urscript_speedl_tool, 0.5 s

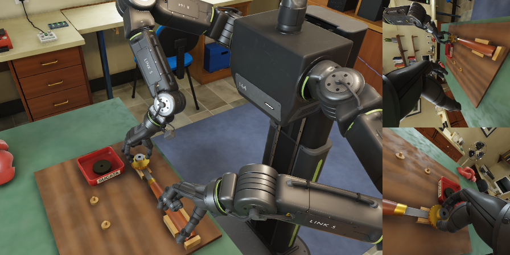R -143 663 692, 1 100 1, -99 1 -12, 32, tips 13 17 104, 20 62 106, 5 61 105, -9 35 48, -19 34 44. L -30 541 385, -62 73 -29, 43 0 -91, 70, tips 13 2 105, 20 -80 105, 5 -80 105, -8 -34 56, -18 -33 50. Base. Camera 723, 1 62 78, 100 -1 0

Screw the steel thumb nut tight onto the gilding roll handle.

speedl(in_tool([-0.003, 0.001, 0.000, 0.01, 0.00, -1.92]), a=5) # right
rq_move(151) # right
set_thumb([0.000, 0.000, 0.000]) # right
set_index([0.000, 0.000, 0.000]) # right
set_middle([0.000, 0.000, 0.000]) # right
set_ring([0.000, -0.002, 0.009]) # right
set_little([0.001, -0.002, 0.005]) # right
speedl(in_tool([0.000, -0.002, 0.000, 0.00, 0.00, 0.00]), a=5) # left
rq_move(34) # left
set_thumb([0.000, 0.000, 0.000]) # left
set_index([0.000, 0.000, 0.000]) # left
set_middle([0.000, 0.000, 0.000]) # left
set_ring([0.000, 0.000, 0.000]) # left
set_little([0.000, 0.000, 0.000]) # left
set_base([0.000, 0.000, 0.000])
